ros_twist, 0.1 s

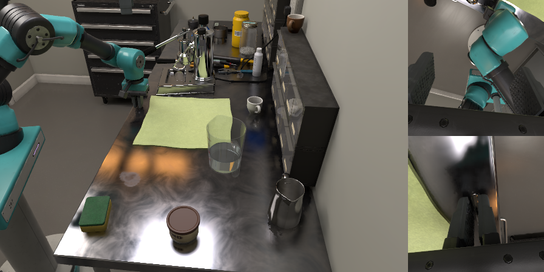R 576 201 18, 0 -1 -100, -97 25 0, 10. L 581 276 379, 0 0 -100, 0 -100 0, 94. Camera 689 -921 678, 11 79 -60, 99 -14 0

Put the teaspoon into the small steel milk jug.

right_twist: {linear: {x: 0.000, y: 0.000, z: 0.000}, angular: {x: 0.00, y: 0.00, z: 0.00}}
right_gripper: {position: 0.000}
left_twist: {linear: {x: 0.000, y: 0.000, z: 0.000}, angular: {x: 0.00, y: 0.00, z: 0.00}}
left_gripper: {position: 0.094}
